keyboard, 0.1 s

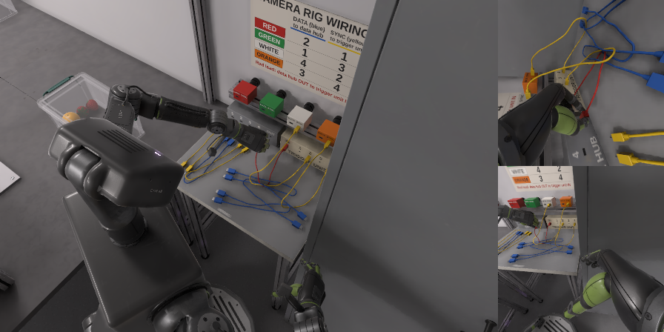R 100 949 313, -44 78 44, 71 0 70, 96, tips 15 -12 123, 21 106 124, 4 106 125, -13 107 122, -28 104 102. L 33 1033 832, 36 79 50, -81 0 58, 0, tips 15 -35 124, 16 -57 125, 7 -44 72, -10 -40 64, -21 -39 58. Base. Camera 1085, -1 81 58, 100 1 0

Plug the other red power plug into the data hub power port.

L> d4 w5 x1 middle 0 0 -2 ring 0 0 -2 little 0 -1 -2
